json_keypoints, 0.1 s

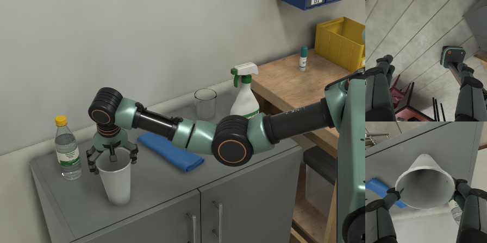R 698 -243 138, 13 -22 -97, 86 50 0, 87, tips 0 -55 146, 12 49 147, -12 50 147. L 401 579 459, 0 0 -100, 0 -100 0, 126, tips 0 75 145, 12 -74 147, -12 -74 147. Camera 222 686 979, 23 -79 -57, -97 -26 -3
{"right": {"points": [681.9, -216.3, 253.8, 651.1, -269.9, 137.8, 743.9, -216.0, 137.9], "thumb": [0.0, -54.9, 145.8], "index": [11.5, 49.3, 146.5], "middle": [-11.5, 49.7, 146.6]}, "left": {"points": [401.7, 579.1, 579.4, 401.4, 505.9, 459.5, 401.4, 652.0, 459.3], "thumb": [0.0, 75.2, 145.4], "index": [11.5, -74.1, 146.5], "middle": [-11.5, -74.1, 146.5]}}

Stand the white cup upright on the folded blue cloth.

{"right": {"points": [681.8, -216.9, 254.9, 657.8, -266.6, 138.9, 736.9, -220.6, 139.0], "thumb": [0.0, -49.0, 146.1], "index": [11.5, 40.5, 146.5], "middle": [-11.5, 43.1, 146.8]}, "left": {"points": [401.6, 578.9, 579.4, 401.5, 505.9, 459.4, 401.5, 652.0, 459.3]}}
